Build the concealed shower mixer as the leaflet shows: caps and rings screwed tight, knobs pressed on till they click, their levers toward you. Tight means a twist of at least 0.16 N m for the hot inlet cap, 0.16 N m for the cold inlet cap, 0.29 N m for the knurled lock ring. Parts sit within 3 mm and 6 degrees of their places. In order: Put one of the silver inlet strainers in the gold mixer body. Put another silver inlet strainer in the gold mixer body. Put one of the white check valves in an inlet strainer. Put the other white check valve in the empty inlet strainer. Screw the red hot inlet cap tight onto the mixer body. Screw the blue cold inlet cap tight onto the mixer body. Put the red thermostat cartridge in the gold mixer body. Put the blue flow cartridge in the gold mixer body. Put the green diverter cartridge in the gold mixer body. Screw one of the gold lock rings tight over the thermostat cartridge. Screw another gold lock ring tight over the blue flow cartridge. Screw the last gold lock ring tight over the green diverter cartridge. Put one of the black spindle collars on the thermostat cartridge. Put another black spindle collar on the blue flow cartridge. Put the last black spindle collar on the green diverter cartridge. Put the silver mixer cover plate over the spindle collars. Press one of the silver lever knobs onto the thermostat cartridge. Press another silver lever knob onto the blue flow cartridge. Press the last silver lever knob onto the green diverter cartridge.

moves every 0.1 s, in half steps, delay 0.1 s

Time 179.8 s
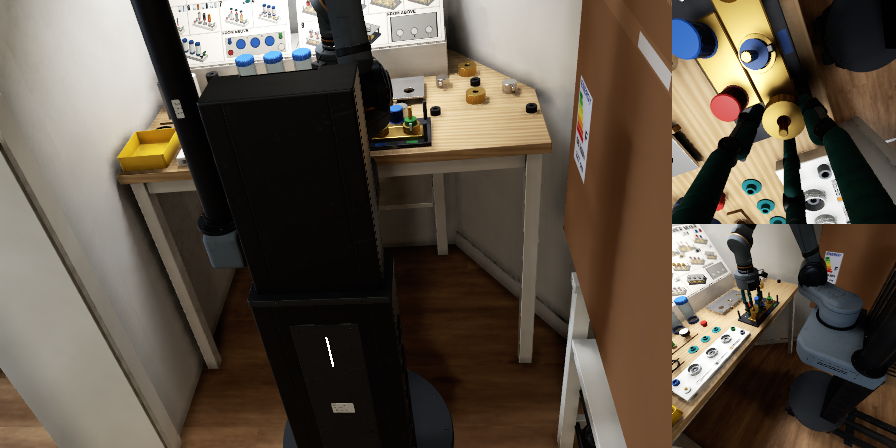C537 R479691599500600500502500400049e486573559

R502500499500620500500
R502500499500620500500
R502500499500618500500
R502502499500618500500
R503502501500620500500
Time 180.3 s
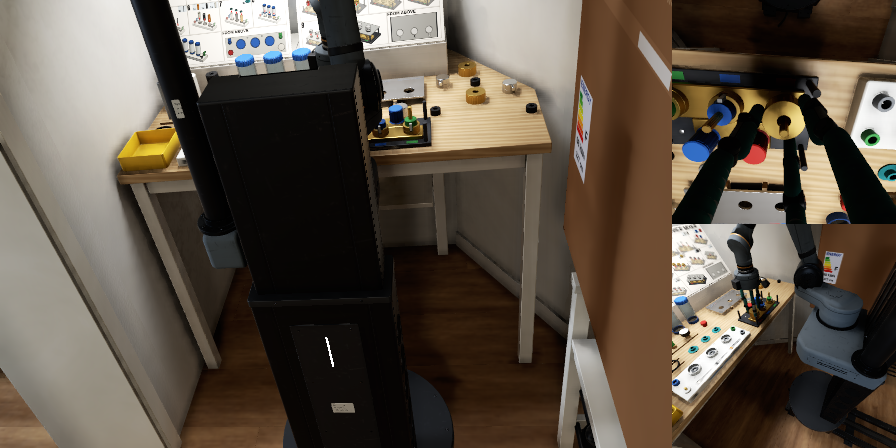C537 R479691599500600500406500466049e483572560

R503502501500620500500
R503502501500618500500
R503502501500618500500
R503502501500620500500
R503502501500620500500
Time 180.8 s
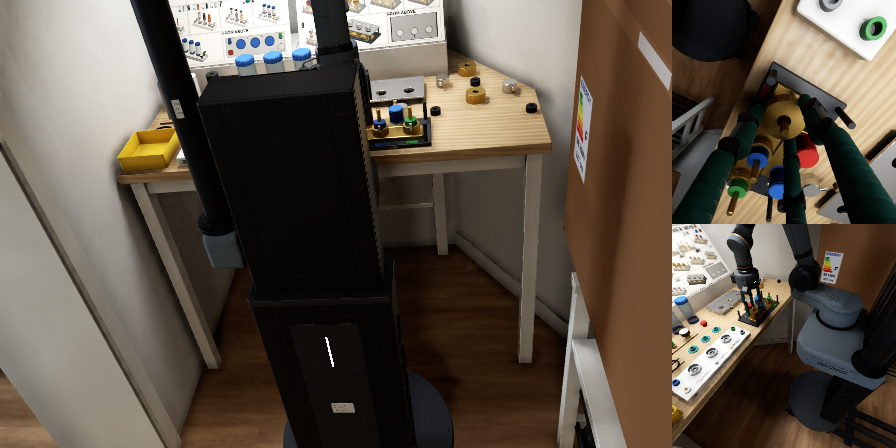C537 R479691599500600500421500561049e480572561

R503502501500618500500e495498503
R502502499500618500500
R502502499500620500500
R502500499500620500500
R502500499500618500500
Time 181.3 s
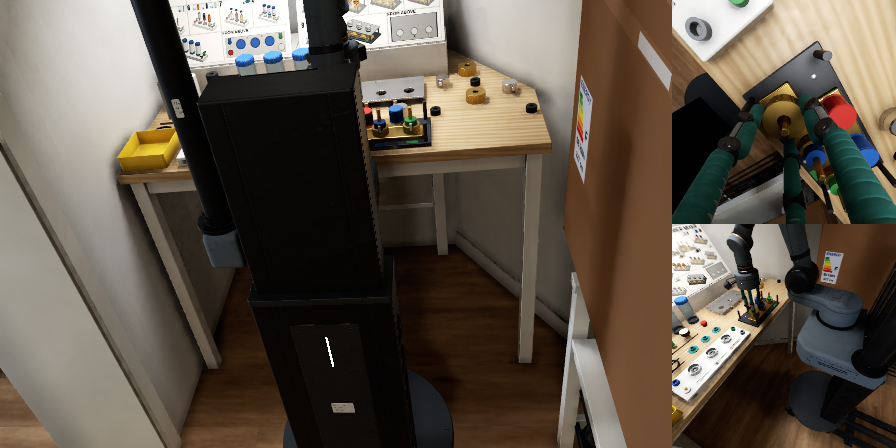C537 R479691599500600500521500598049e477571562

R502500499500618500500
R502502499500618500500
R502500499500610500500
R502500499500592500515
R502500499500556500509
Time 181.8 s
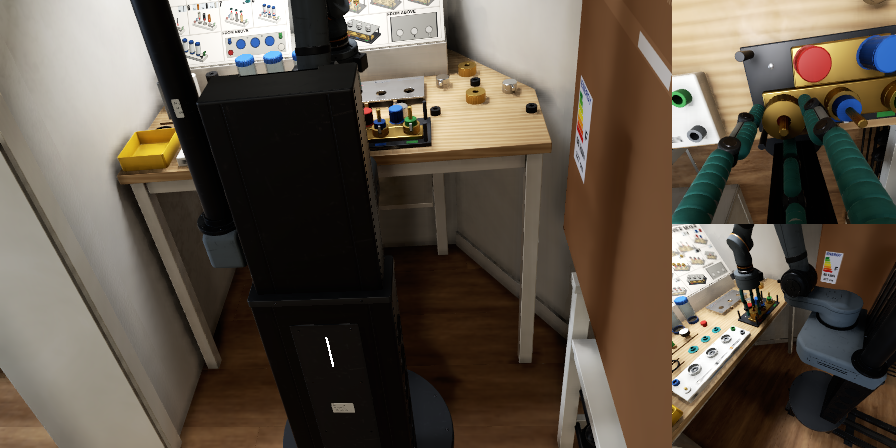C537 R479691598500600500594500533052e473571562

hold
hold
R498498501500492500500
R498486501500460500500
R499474503500422500500
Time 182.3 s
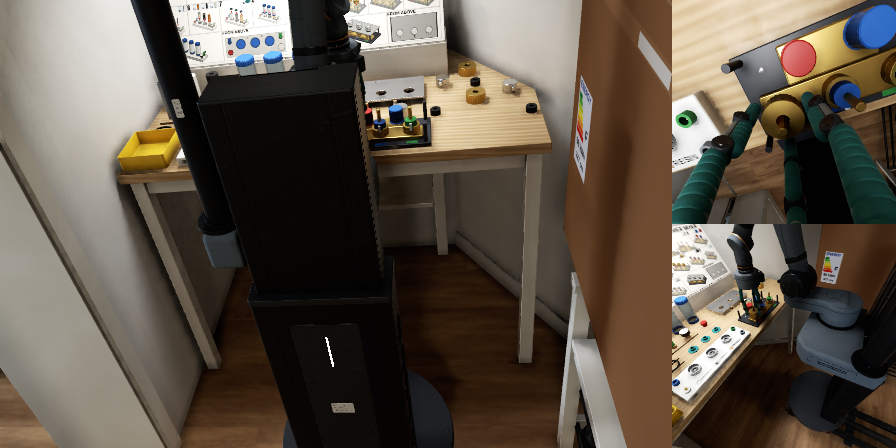C537 R479690598500600500593500536059e473571561

R501480502500398500500
R500494500500386500500
R500500500500382500500
R502500499500380500500
R502500499498380501500
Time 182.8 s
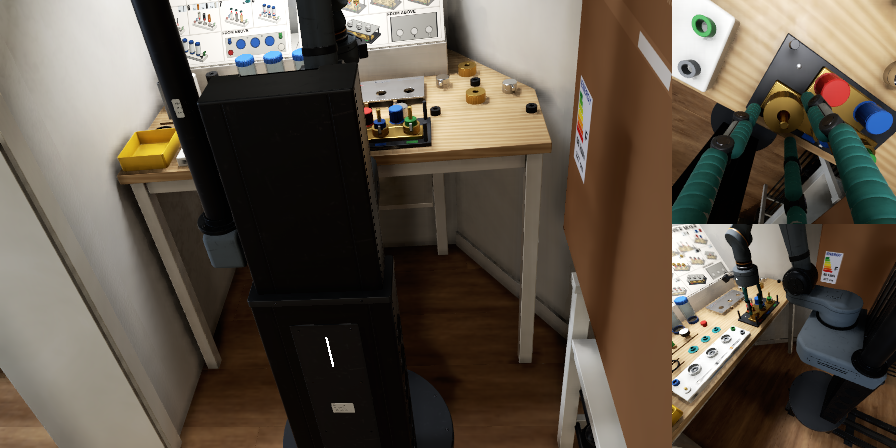C537 R480687599501600500515500599059e476570558

R500500500498382501500
R500500500499382503500e526502495
R500500500501380502500
R502500499501382502500
R498502501498382501500
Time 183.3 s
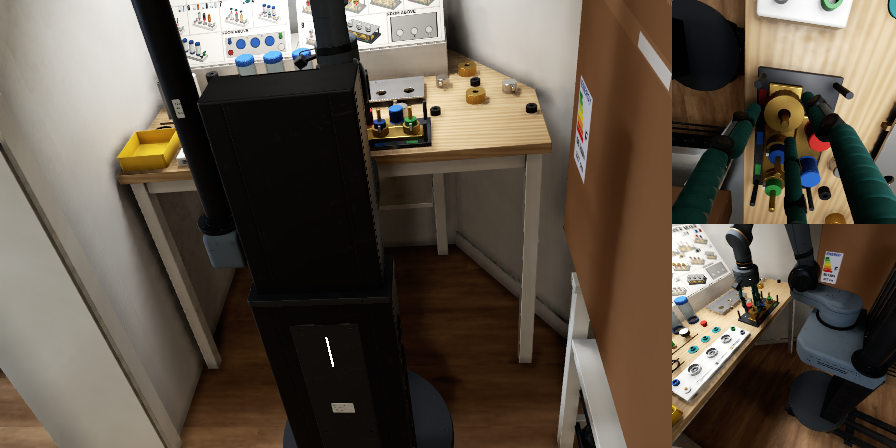C537 R480687599500600500417500556059e481571557

R498502501498382501500
R500502500500382500500
R502500499501382502500
R500498500498382501500
R500500500498380501500
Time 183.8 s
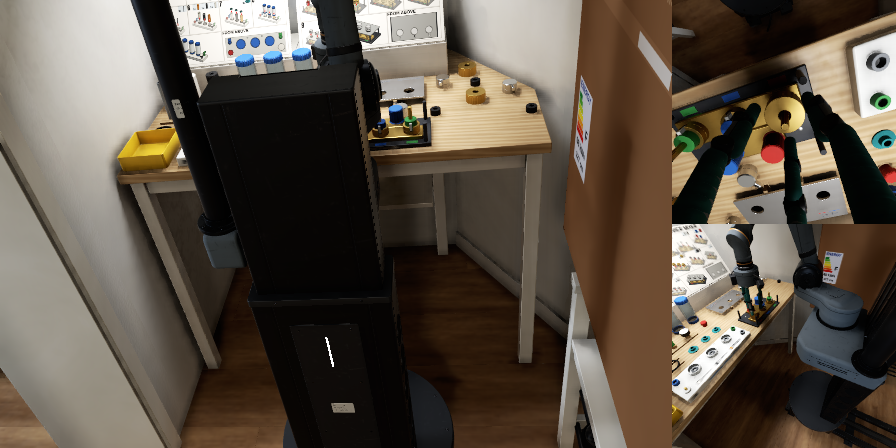C537 R479687599500600500413500450059e484572557

R501500502500380500500
R500500500500382500500
R499500498500382500500
R500500500500382500500
R500502500500382500500
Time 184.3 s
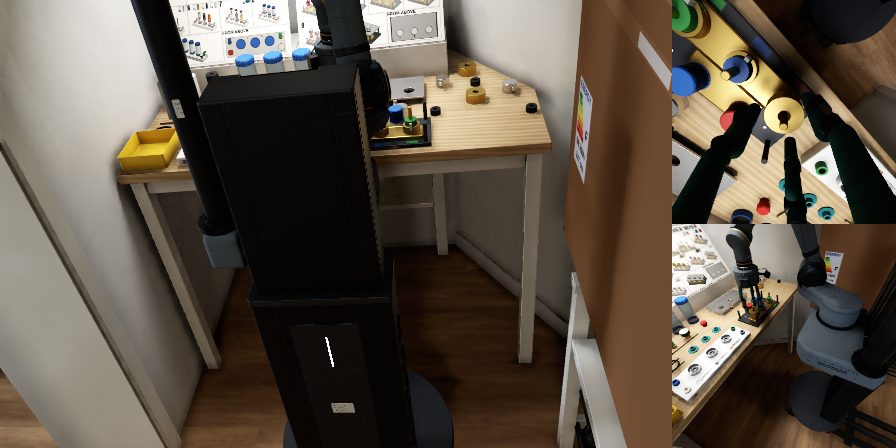C537 R479687599500600500507500400059e487572557

R500514500498390501500
R499526503500406500486
R499520503500444500500
R500506500
hold
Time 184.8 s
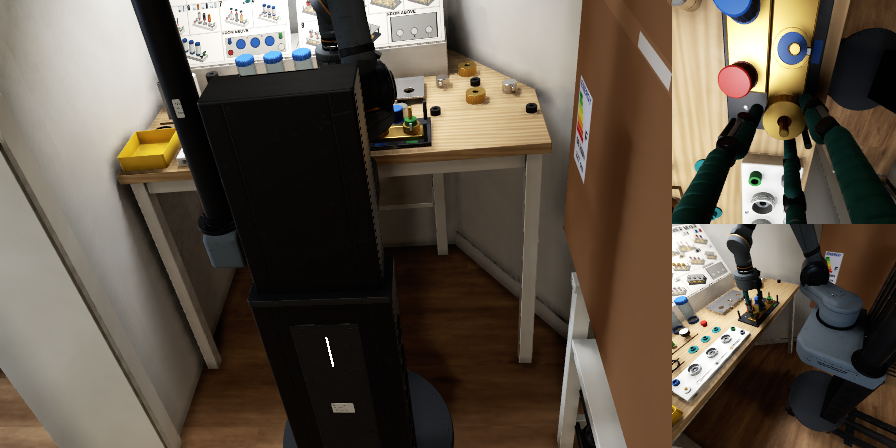C537 R479691599500600500568499426051e487574560

hold
R500500500501540502492
R500500500500582500500
R502500499500604500500
R502500499500614500500
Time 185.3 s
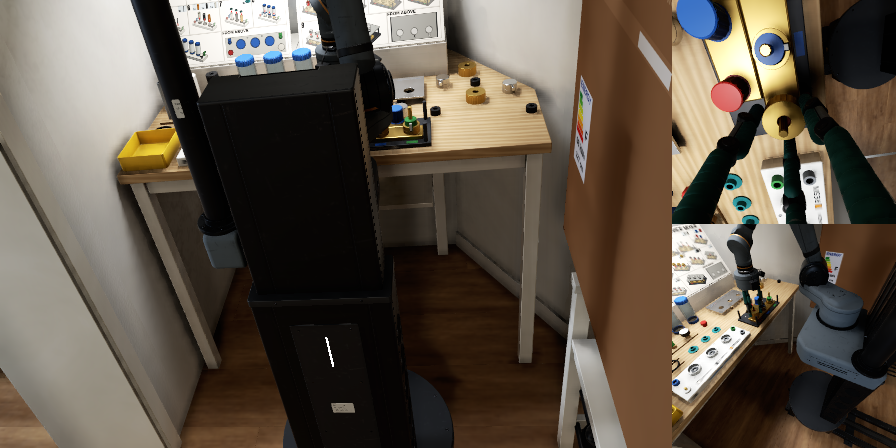C537 R479691599500600500524500403051e486574560

R502500499500618500504
R502500499500618500500
R502500499500618500500
R502500499500620500500
R502500499500620500500
